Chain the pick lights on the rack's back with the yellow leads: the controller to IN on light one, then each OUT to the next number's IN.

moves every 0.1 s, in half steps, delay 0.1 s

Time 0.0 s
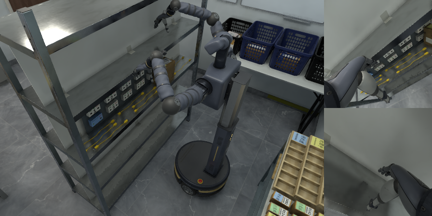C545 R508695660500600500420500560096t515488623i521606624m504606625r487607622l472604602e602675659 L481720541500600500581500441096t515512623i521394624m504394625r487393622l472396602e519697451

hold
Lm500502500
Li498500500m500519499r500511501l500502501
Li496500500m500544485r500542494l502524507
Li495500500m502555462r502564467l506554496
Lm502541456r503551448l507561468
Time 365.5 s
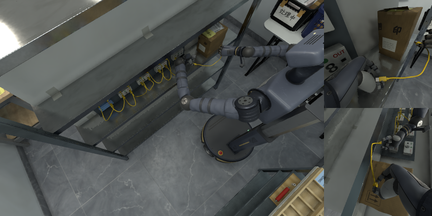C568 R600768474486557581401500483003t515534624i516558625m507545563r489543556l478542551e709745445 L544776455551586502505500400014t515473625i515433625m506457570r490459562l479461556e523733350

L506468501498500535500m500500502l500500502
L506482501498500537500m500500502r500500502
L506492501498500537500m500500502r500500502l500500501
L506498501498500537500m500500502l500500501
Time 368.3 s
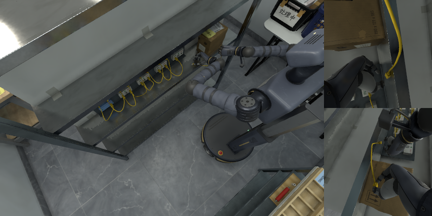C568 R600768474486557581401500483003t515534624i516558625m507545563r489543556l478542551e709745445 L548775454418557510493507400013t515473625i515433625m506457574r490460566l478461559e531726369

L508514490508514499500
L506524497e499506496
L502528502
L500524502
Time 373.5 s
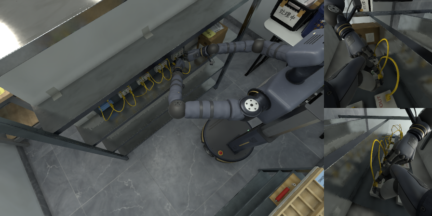C568 R529762459449558564421497439003t516534624i516558625m507545563r489543556l478542551e650735450 L508760439449558564421500438003t515466624i516440625m507455565r490458558l478459553e508693324

hold
hold
hold
R502502502
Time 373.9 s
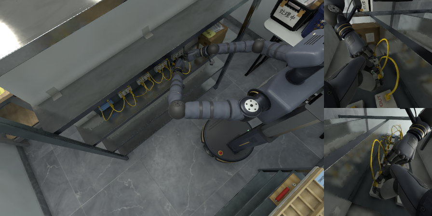C568 R528762459449558564421497439003t516534624i516558625m507545563r489543556l478542551e650735450 L507760439449558564422500438003t515466624i516440625m507455565r490458558l478459553e508693324

hold
L500500500
hold
hold
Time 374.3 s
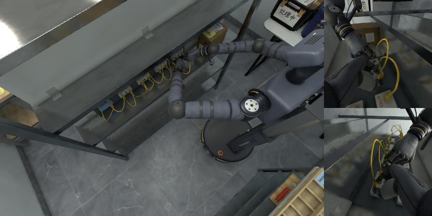C568 R529762459449558564421497439003t516534624i516558625m507545563r489543556l478542551e650735450 L507760439449557564422500438003t515466624i516440625m507455565r490458558l478459553e508693324

R492496503495498497500
R485492509493496495500
R486490511
R490496510
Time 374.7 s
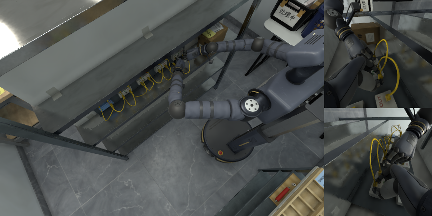C568 R527761460449560561422497438003t516534624i516558625m507545563r489543556l478542551e648732451 L507760439449557564422500438003t515466624i516440625m507455565r490458558l478459553e508693324

hold
hold
hold
R498500502
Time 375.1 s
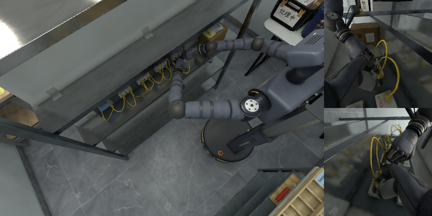C568 R526761461449561561422497438003t516534624i516558625m507545563r489543556l478542551e647730451 L508760439449557564422500438003t515466624i516440625m507455565r490458558l478459553e508693324

Rt500517494i503483493
Rt501527489i505474488m500499501r500500501l501499501
R499502504t502531487i506470485l501499500
R495502509t502531486
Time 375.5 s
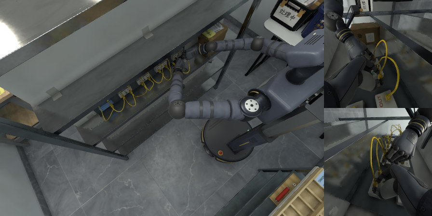C568 R526761461449561561422497438002t516534624i516558625m507545563r490543556l478542551e647730451 L508760439449557564422500438003t515466624i516440625m507455565r490458558l478459553e508693324

R492500514r500500499
R491500516i506470484m500501499
R492500522500500500500
R492502524
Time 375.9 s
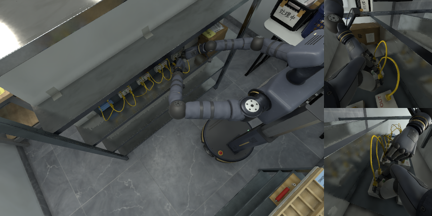C568 R525760462449561561422497438002t517535624i516558625m507545563r490543556l478541551e646729451 L508760439449557564422500438003t515466624i516440625m507455565r490458558l478459553e508693324

R492506522
R493504519
R495504517
R497504509
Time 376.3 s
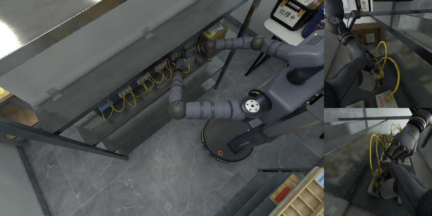C568 R524761463449561561422497437002t517535624i516558625m507545562r490543556l478541551e645728452 L508760438449557564422500438003t515466624i516440625m507455565r490458558l478459553e508693324

R500502502
R502502498
R501502494
hold
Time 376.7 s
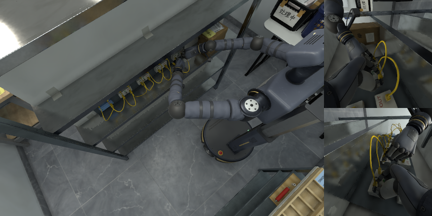C568 R525761463449561561422497438002t516535624i516558625m507545562r490543556l478541551e646729452 L507760439449558564422500438003t515466624i516440625m507455565r490458558l478459553e508693324

R501500496
R501500496
hold
Rt501523491i504477490
R500500498t500508498i501492498
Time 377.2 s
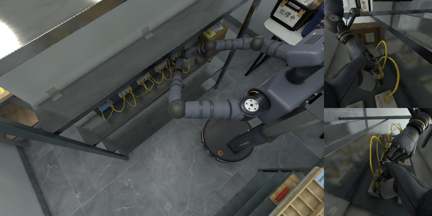C568 R525761463449561561422497438002t516535624i516558625m507545562r490543556l478541551e646729451 L507760439449558564422500438003t515466624i516440625m507455565r490458558l478459553e507693324

R500498500t500499500i500501500
R507494491t500498500i499502500
R517486481t500497499i499503499
R533476468t500497499i499504499
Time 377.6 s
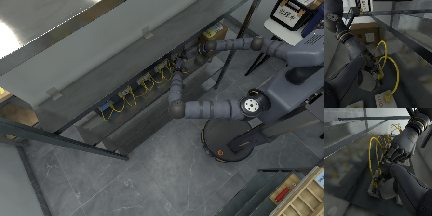C568 R526760461449561561422497438006t515532624i516560626m507545562r490543556l478541551e646730452 L507760439449558564422500438003t515466624i516440625m507455565r490458558l478459553e508693324

R546466463t500495500i499506500m500499505r500500503l500500503 L504494499
R545456488m500498507r500499504l500499503 L518468501
R533446517502500500500t500498501m500499504r500498507l501498506 L531440503
R526438530504500499500m499500506r500499504l500499504 L532428511500500502500t502493498
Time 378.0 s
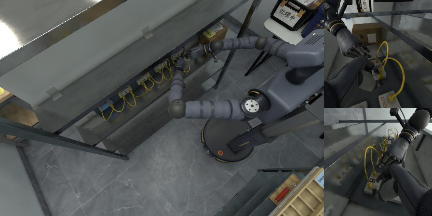C568 R535750458449560562422497438013t515527624i515567625m507544568r490542560l478540554e655729456 L511753439449557564422500438003t515466624i516440625m507455565r490458558l478459553e508688324

R523434528504502499500m499500505r500501503l500500503 L528428520t502494499
R518432521504502501500m500500505r500500502l500500502 L527430528498500502500
R513438516506502501500m500500502r500500502 L524438532499500504500
R505462507m500500502 L508462533
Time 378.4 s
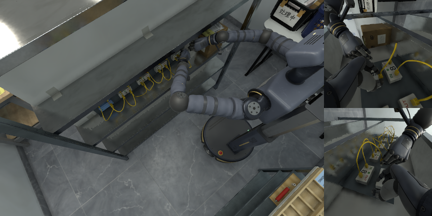C568 R539736463450557564421500439013t515527625i515567625m506543573r490541564l478539558e658722460 L517738445448556564421498438003t516466625i516440625m507455565r490458558l478459553e510674330

R500488502r500499501l501500501 L489488530
Rr500499501 L487500519
hold
Rr500500501l500500501
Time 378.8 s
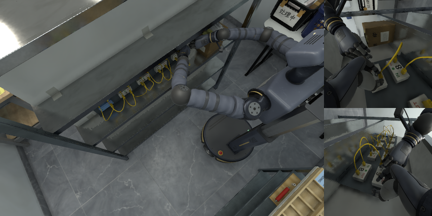C568 R539734463450557565421500439013t515527625i515567625m506543574r490541565l479539559e657721461 L515737449448556564422498438003t516466625i516440625m507455565r490458558l478459553e511672334

Rr500500501
hold
hold
R500500500 L495500505500502502500
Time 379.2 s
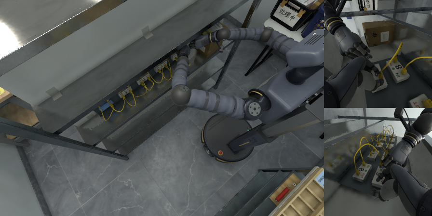C568 R539734463450557565421500439013t515527625i515567625m506543574r490541566l479539560e657721461 L515737449448556564421498438003t516466625i516440625m507455565r490458558l478459553e511672334

L493500509501502504500t500494498
L493498509
L493498507
hold
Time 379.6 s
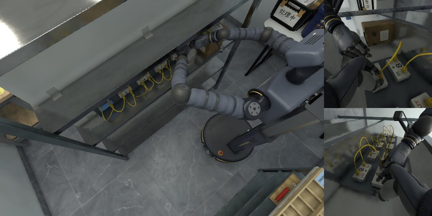C568 R539734463450557565421500439013t515527625i515567625m506543574r490541566l479539560e657721461 L513737451448555565421497439003t516466624i516440625m507455565r490458558l478459553e511671335

Lt500493498
L498500502t500492498i501508498r500500499l500499499
Lt500494498i500505498
Lt500491497i501509497
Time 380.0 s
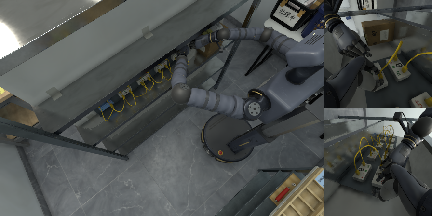C568 R539734463450557565421500439013t515527625i515567625m506543574r490541566l479539560e657721461 L513737451448555565421497439003t516466624i516440625m507455565r490458558l478459552e511671335

Lt501484494i502515494l501500500
L498500502t501481493i503518493
L495500507t502478492i504521492m500500499r500499499l500500499
L492500510t502476491i505524490m500500498
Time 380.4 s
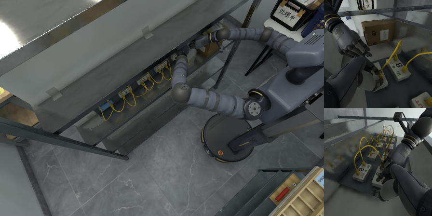C568 R539734463450557565421500439013t515527625i515567625m506543574r490541566l479539560e657721461 L513737451448555565421497439002t516465624i516441625m507455565r490458557l479458552e512671336

L486500513t502473489i504527488
L482500515t503471486i505530485
L482500515
L482504515t502471487
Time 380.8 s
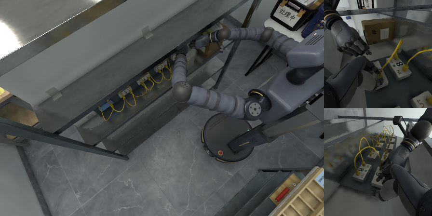C568 R540734463450557565421500439013t515527625i515567625m506543574r490541566l479539560e658721461 L512736453448555565421497439001t517464623i516441625m507455563r490457556l478458551e512671338

hold
L487502508
L493502505
L500500500
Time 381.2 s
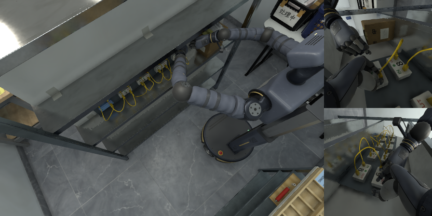C568 R540734463450557565421500439013t515527625i515567625m506543574r490541566l479539560e657721461 L512737453448555565421497439001t517464624i516441625m507455563r490457556l478458551e512671338

L504500497
L506500497
L506500497t501478491i504523490m500499499r500500499
L506500497t500486495i502515494r500499499l500499499
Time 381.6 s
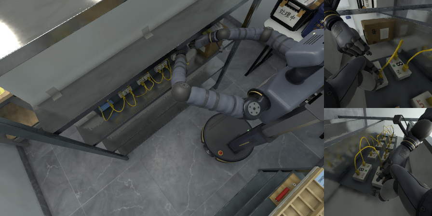C568 R539734463450557565421500439013t515527625i515567625m506543574r490541566l479539560e657721461 L512737453447555565421497439001t516465624i516441625m507455563r490457556l478458551e512671337

Lt500484495i502517494
Lt501481493i502520492
L504498497t502484494i503516494
L502498500t501494498i501505498
L500498500t500501500i500499500
L507492491t500502500i499498500
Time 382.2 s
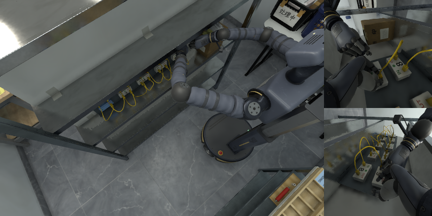C568 R539734463450557565421500439013t515527625i515567625m506543574r490541566l479539560e657721461 L512737453447555565421497439003t515466624i516441625m507455562r490456555l478457550e512671337

L516484477t500503500i499497500
L523474459t500504500i500496500
R508500497498502500500 L526470449t501505500i500495500m500500504r500500503l501502503
R535506494490510502500 L524482453t500504500i500497500m500501505r500501504l501503505
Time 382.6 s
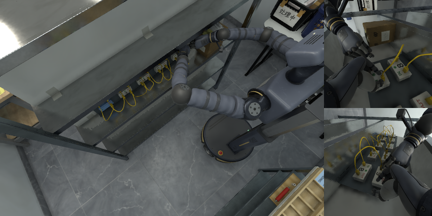C568 R539734463450557565421500439013t515527625i515567625m506543574r490541566l479539560e658721461 L516733447447555565421497439009t515470624i515436625m507455562r490456555l478457550e512667329

R565512491481520505500 L522496466m500502508r500503507l501503506
R578518491475524506500 L522504474m500501504r500502504l500501503
R578518491473526507500 L520506474m500502505r500503504l500500502
R573518489475526506500 L519508470500500498500m500501504r500501503l500500502
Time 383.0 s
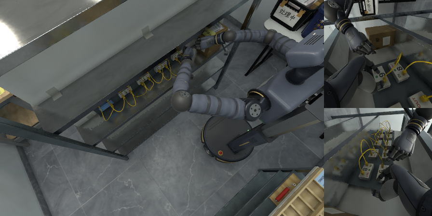C568 R551737461456564563414490450013t515527625i515567625m506543574r490541566l479539560e667727460 L520732439447555565421497439012t515473624i515434625m507457569r490459562l478461556e511668324

R570518492475526506500 L517508469r500501503
R569518498475526506500 L519508468
R570520504475526506500e561522487 L519508470m499499501r500500502l501500502
R567524511475526506500 L519508470
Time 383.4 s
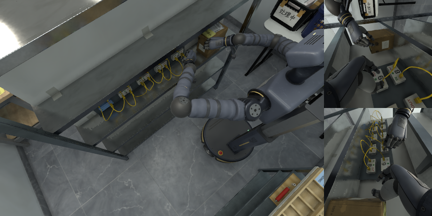C568 R567741460464574557407477471013t515527625i515567625m506543574r490541566l479539560e680735458 L524733433448555565421498439012t515473624i515434625m507458573r490460565l478461558e511671318

R566524515475524506500 L517510471500500498500m500499501
R564524515475524506500 L515510471
R562524518475526506500 L514510473e497524472
R559526522475526506500 L514508475e497528472
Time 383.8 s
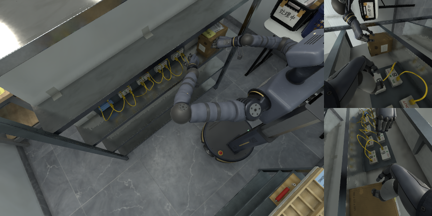C568 R582747462470583548405469494013t515527625i515567625m506543574r490541566l479539560e694739454 L528735426448556565421498439012t515473624i515434625m506457574r490460566l479461560e510674312

R555526527475524506500 L514508477500500498500e499526474
R556524529474524504500 L513510480e500524478
R554524531474526504500 L513510480e501520480
R553524533475526506500 L513508480e500520478
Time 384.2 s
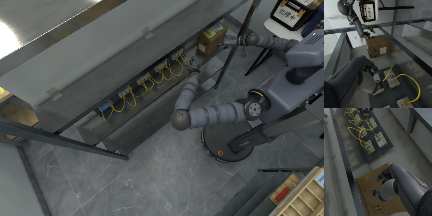C568 R597753469474590534409466522013t515527625i515567625m506543574r490541566l479539560e710740449 L532738421449556565421499439013t515473624i515434625m507457574r490460566l479461560e510681305

R551528536475524506500 L511508480500498498500e503522481
R550528540475524506500 L509506482e503518483
R548530544475526506500 L509506484e504516485
R547530547475526506500 L508504486e501512482
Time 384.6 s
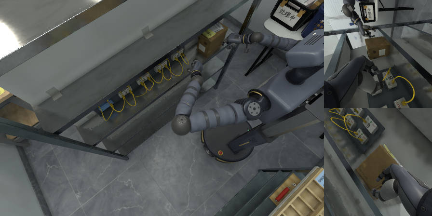C568 R606758475475594522416467542013t515527625i515567625m506543574r490541566l479539560e717739446 L534739417449557564421499438013t515473624i515434625m507457574r490460566l479461560e511685302

R542530545475526506500 L506504487500500498500e504514487
R537528546475526506500 L506504487
R533530547475524506500 L506506489
R531528549475524506500 L506504489
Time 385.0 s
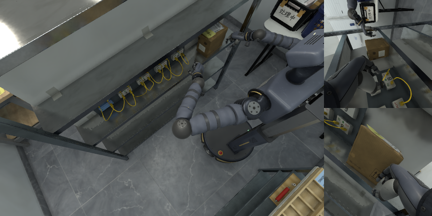C568 R616766486473596507429475566013t515527625i515567625m506543574r490541566l479539560e724737443 L536740413449557564421500438013t515473624i515434625m507457574r490460566l479461560e511688298

R526528544477524506500 L506504489
R517516526487516504500 L505502493
hold
hold
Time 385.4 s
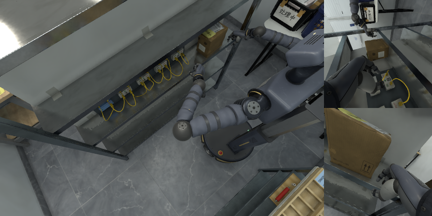C568 R621770493469595498440483578013t515527625i515567625m506543574r490541566l479539560e724738443 L537741412449557564422500438013t515473624i515434625m507457574r490460566l479461560e512688296

hold
hold
hold
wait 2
R481502518t500492500i500508500
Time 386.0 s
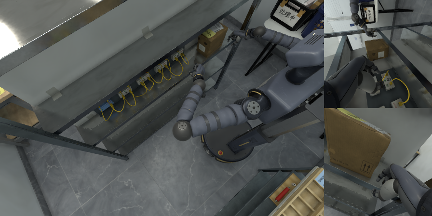C568 R621770493469595498440482578013t515527625i515567625m506543574r490541566l479539560e724738443 L537741412449557564422500438013t515473624i515434625m507457574r490460566l479461560e512688296

R466508536t500487500i500512500
R461510543i500511500
R463508545
R465506543500500500500
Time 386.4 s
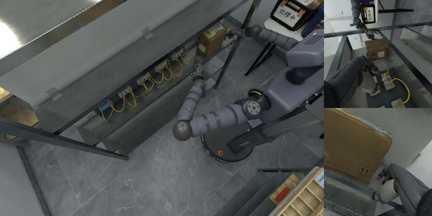C568 R614772501470595498440483578030t515516625i515578625m506543574r490541566l479539560e713741447 L537741412449557564422500438013t515473624i515434625m507457574r490460566l479461560e512688296

R464504541500500500500
R471504531
R478504524
R481504522
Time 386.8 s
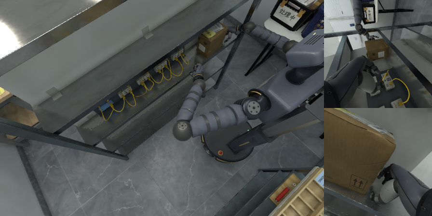C568 R607773508470595497440483578032t515514625i515579625m506543574r490541566l479539560e705742450 L537741412449557564422500438013t515473624i515434625m507457574r490460566l479461560e512688296

R483504517
R482502503
R478500488
R470500479
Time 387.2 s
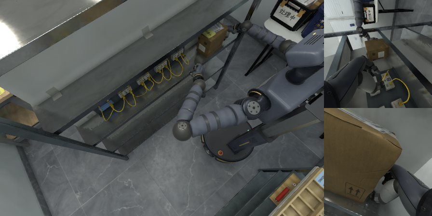C568 R603774511470595497440483578032t515514625i515579625m506543574r490541566l479539560e700742451 L537741412449557564422500438013t515473624i515434625m507457574r490460566l479461560e512688296

R463500472
R457500465
R457500463
R459498462t503501500
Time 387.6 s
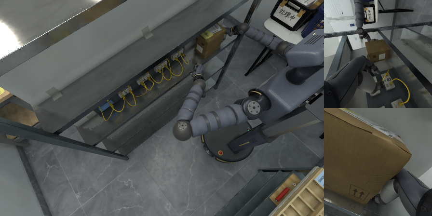C568 R596774506470595497440483578032t513514624i515579625m506543574r490541566l479539560e696744450 L537741412449557564422500438013t515473624i515434625m507457574r490460566l479461560e512688297

R459498462t504501500
R459498464e475506498
R459498464
R459498464i501500500
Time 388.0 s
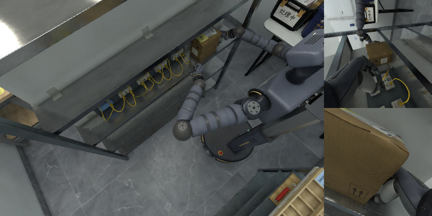C568 R587774498470595498440483578032t515514624i515579625m506543574r490541566l479539560e689747449 L537741412449557564422500438013t515473624i515434625m507457574r490460566l479461560e512688296

R457498463
R457498463
R460500466
R464500470
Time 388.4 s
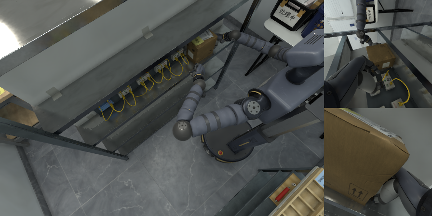C568 R580774492470596498441483579032t514514624i513578625m506543574r490541566l479539560e684749448 L537741412449557564421500438013t515473624i515434625m507457574r490460566l479461560e512688297

R465500472t504501500 L491502495
R463500474i503502501 L486504492
R463500474t505501500 L486504492502500498500
Rt506502500i504503501
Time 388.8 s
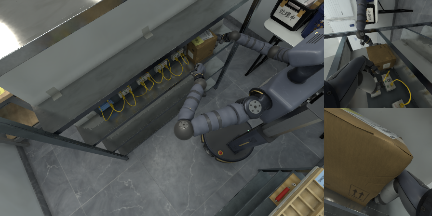C568 R580774492471596500443483580032t513513624i513577625m506543574r490541566l479539560e682750447 L538741412449557564421500438013t515473624i515434625m507457574r490460566l479461560e512688297

Ri504504501
R465502474t507502500i505504501 L492506499t500505500i499495500
R474502480i505505501 L503526516506512501500t500513500i499487500
R484502491t508503500 L514548536511524502500t500521500i500479500
